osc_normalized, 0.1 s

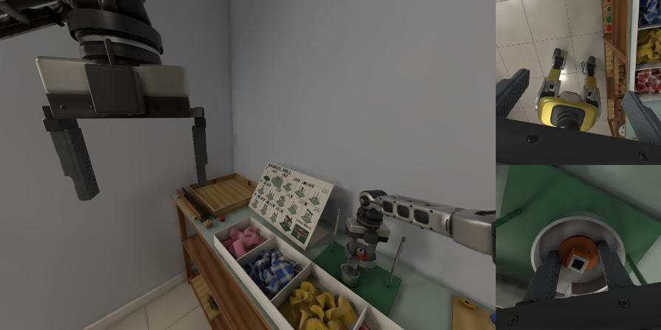R 456 -544 922, 0 0 -100, -51 -86 0, 44. L 340 32 1316, 0 0 -100, 0 -100 0, 110. Base. Camera 129 -27 1393, 91 -28 -30, -29 -96 0

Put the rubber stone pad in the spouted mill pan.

[0.000, 0.000, -0.002, 0.000, 0.000, 0.000, -0.08, 0.000, 0.000, 0.000, 0.000, 0.000, 0.000, -1.00, 0.000, 0.000, 0.000]
